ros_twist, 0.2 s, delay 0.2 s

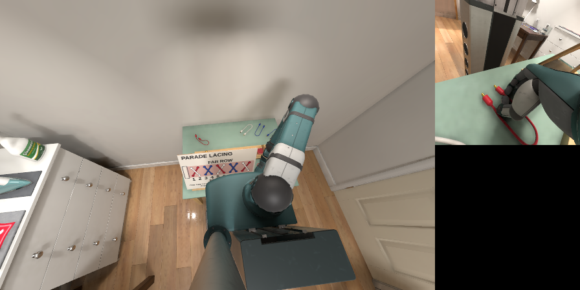R 224 -147 -5, -29 -18 -94, -53 85 0, 2, tips 18 30 105, 19 50 107, 6 44 74. Base. Head -6 63. Camera 2 167 965, 45 -4 -89, -10 -100 0

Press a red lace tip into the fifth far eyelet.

twist: {linear: {x: 0.000, y: 0.000, z: 0.000}, angular: {x: 0.00, y: 0.00, z: 0.00}}
gripper: {position: 0.000}
thumb: {thumb_x: 0.002, thumb_y: 0.023, thumb_z: -0.009}
index: {index_x: 0.004, index_y: -0.020, index_z: -0.013}
middle: {middle_x: 0.000, middle_y: 0.000, middle_z: -0.008}
cmd_vel: {linear: {x: 0.000, y: 0.000}, angular: {z: 0.00}}
head: {pan: 0.00, tilt: 0.00}
